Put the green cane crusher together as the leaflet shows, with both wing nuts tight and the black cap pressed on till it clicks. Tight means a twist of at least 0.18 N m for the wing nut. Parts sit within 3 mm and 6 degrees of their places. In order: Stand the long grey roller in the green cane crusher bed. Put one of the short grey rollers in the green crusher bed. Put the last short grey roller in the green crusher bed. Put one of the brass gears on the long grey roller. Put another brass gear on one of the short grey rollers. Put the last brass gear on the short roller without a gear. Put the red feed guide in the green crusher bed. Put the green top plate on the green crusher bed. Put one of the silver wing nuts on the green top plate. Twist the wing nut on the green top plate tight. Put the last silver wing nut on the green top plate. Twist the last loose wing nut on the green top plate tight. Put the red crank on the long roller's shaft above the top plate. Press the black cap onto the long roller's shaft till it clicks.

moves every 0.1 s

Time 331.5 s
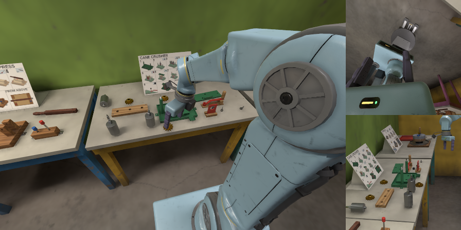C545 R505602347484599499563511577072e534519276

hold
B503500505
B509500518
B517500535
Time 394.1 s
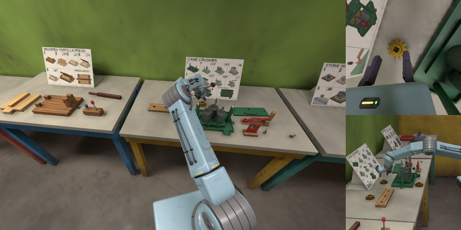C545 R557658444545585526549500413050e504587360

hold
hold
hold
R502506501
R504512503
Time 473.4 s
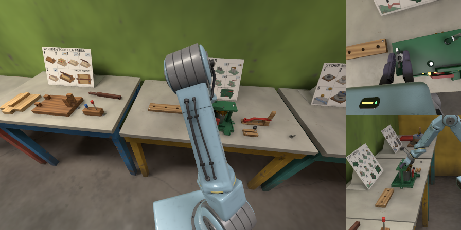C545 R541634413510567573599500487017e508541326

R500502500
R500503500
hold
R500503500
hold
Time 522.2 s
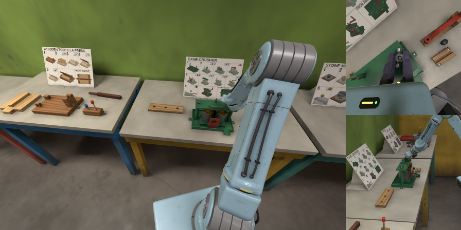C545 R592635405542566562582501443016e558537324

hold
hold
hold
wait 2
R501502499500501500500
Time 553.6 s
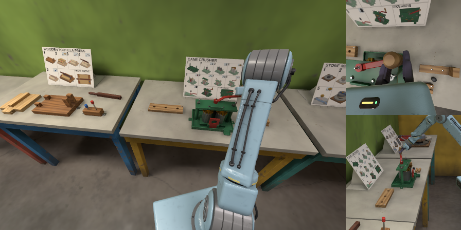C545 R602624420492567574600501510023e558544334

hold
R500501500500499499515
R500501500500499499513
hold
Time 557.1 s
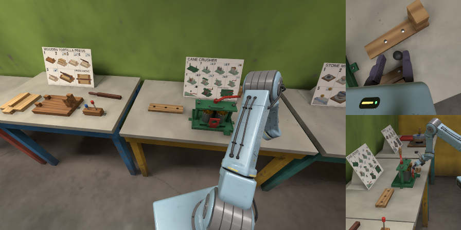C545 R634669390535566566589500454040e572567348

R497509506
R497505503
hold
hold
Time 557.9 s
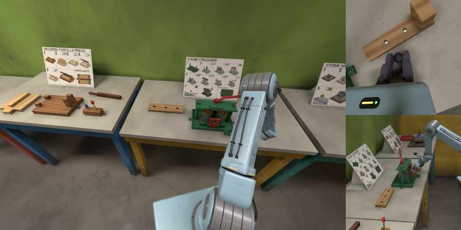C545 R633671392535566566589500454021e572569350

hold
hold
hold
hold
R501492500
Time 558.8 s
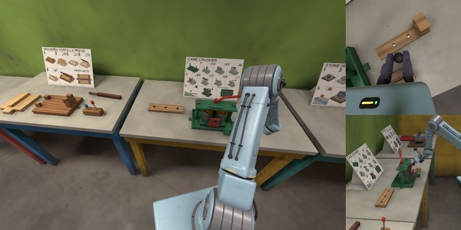C545 R630658391535567565588499453021e568560345

R477456494498502500500
R473454494498502499500
R473454494498503499500
R473456495498503499500
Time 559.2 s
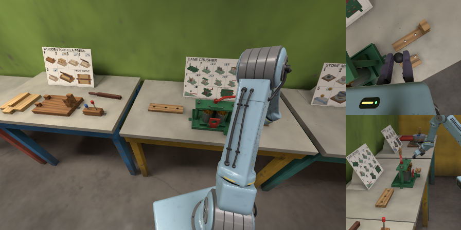C545 R619638388539568562586497450021e554543333

R473459496498503499500
R471469496497505499500e474476470
R470479496495508498500
R469487498494508498500
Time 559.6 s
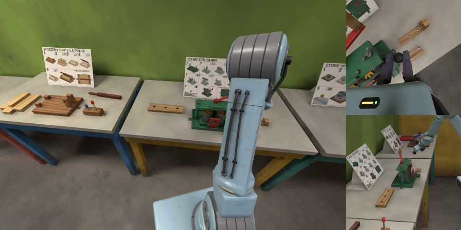C545 R606626387545570555582492443021e541533321

R469494500495508498500
R470500501496508498500
R468501504497507498500
R462500510502504500500
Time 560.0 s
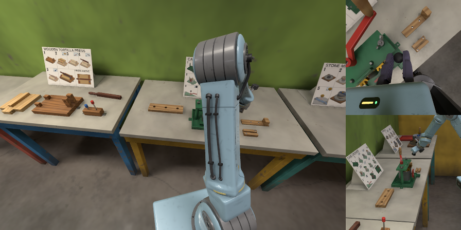C545 R592625388552572546575488435021e524534322

R455499519507500502500
R453499527508498502500
R457501530507498502500
R464500529505498502500
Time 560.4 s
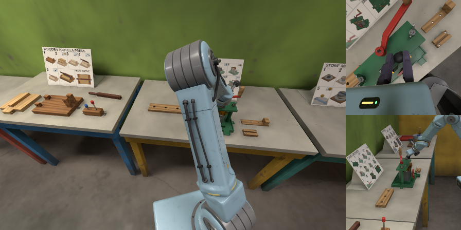C545 R573625400548568555577497436021e509538323

R469499524503499501500
R477499518502499501500
R485500513502499500500
R494500506
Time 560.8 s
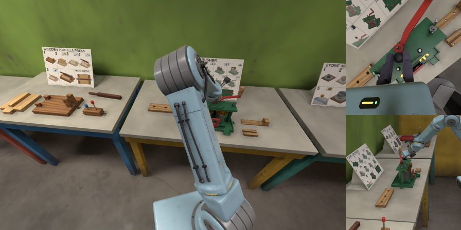C545 R564625407547567558577500437021e502541324

R497500502
hold
hold
hold
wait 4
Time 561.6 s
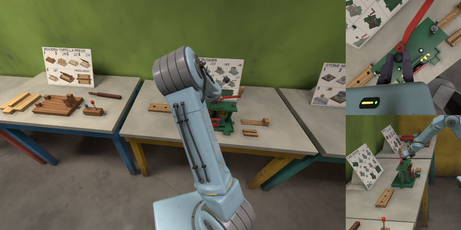C545 R564625407547566558577500437021e502541324

R502500505
R505500509
R507500511
R507499511
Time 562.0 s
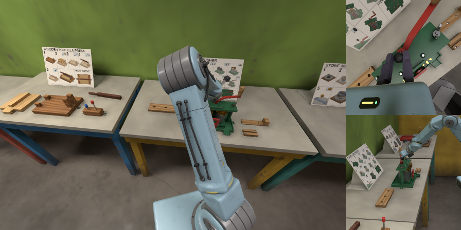C545 R566625411547566558577500437021e504542326

R505502509
R504504506
hold
hold
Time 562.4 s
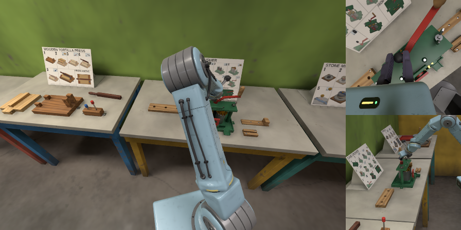C545 R567626413547566558577500437021e506543329

R500500500
hold
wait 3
R501502499
R502503499
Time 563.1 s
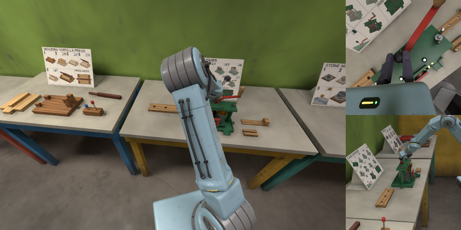C545 R567626413547566558577500437021e506543329

R502504500
R501504501
R500505500
R500505500
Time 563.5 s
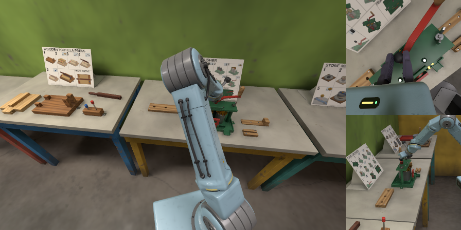C545 R568628413547566558577500437021e506544330

R499505501
R500506501
R500506501
R500507501
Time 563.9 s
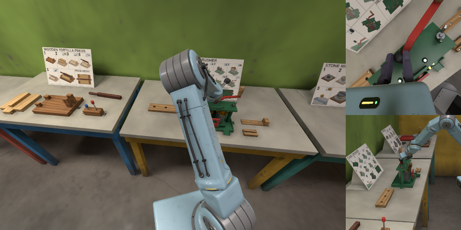C545 R568629413547566558577500437021e505546332

R500500501500500500500
hold
hold
hold
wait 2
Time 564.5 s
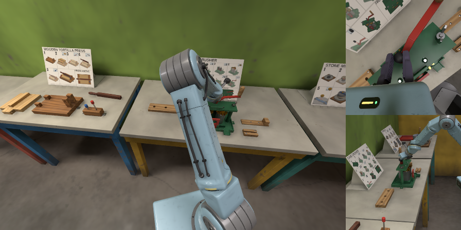C545 R568629413548566558577500437021e505545331

R500500501500500500515
R500500501500500500513
hold
hold
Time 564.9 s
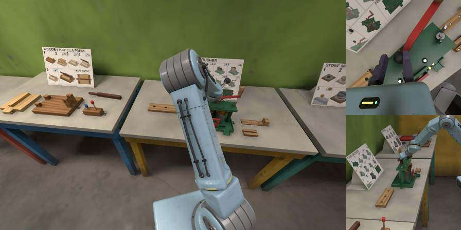C545 R568629413548566558577500437034e505545331

hold
hold
R500494497
R499485492500500501503
R495473486
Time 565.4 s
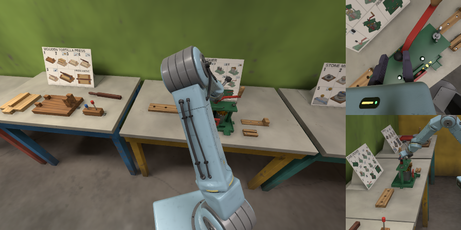C545 R567625410547567558577500436037e506543328

R488466482500500500520
R480470474
R476478468500500500524
R476483469
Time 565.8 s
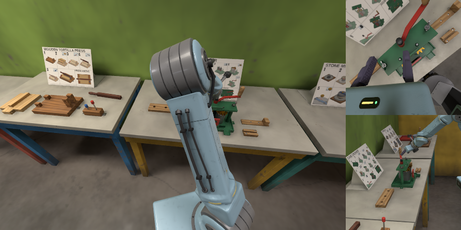C545 R559613399547567558578501437067e503534312

R479485474499500500510
R484488480
R490492486500501499500
R495496494
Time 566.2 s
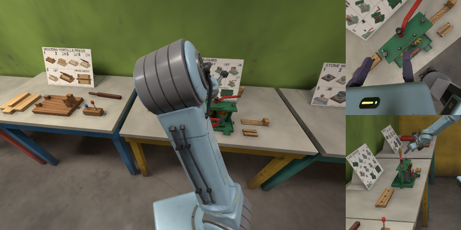C545 R552608391547566558577500437072e498531300

R498499498
hold
hold
hold
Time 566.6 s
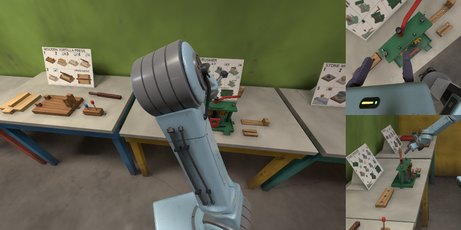C545 R552608391548566558577500437072e497531299

hold
hold
hold
hold
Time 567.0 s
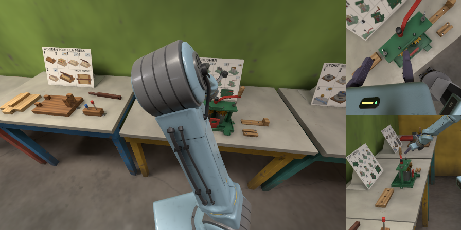C545 R552608391548566558577500436072e497531299

done
